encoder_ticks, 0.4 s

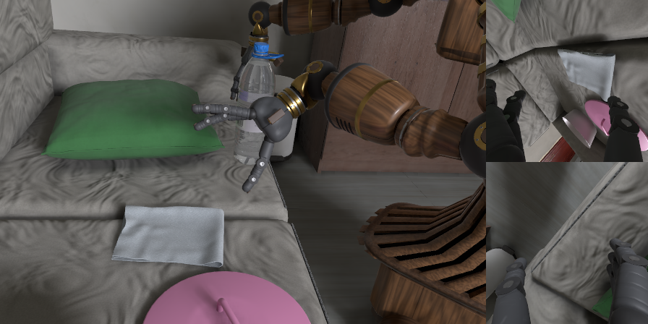R joints 56 -22 23 -12 -81 -70, 672 18 100, 0 0 -100, 0 100 0, 126, tips 0 -75 145, 23 74 147, 0 74 147, -23 74 147. L joints -27 33 125 -23 -83 50, 382 502 151, 39 70 -60, -70 -19 -68, 126, tips 0 76 145, 23 -102 129, 0 -74 147, -23 -102 129. Torso joints 489. Camera -66 1067 514, 52 -72 -46, -78 -62 9
2682,1800,2305,1909,1131,1254,126,0,-75,145,23,74,147,0,74,147,-23,74,147,1738,2429,3473,1789,1101,2615,126,0,76,145,23,-102,129,0,-74,147,-23,-102,129,489

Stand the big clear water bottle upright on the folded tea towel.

2677,1800,2315,1907,1127,1253,126,0,-75,145,23,74,147,0,74,147,-23,74,147,1567,2305,3559,1610,1428,2242,126,0,76,145,23,-102,129,0,-73,146,-23,-102,129,489
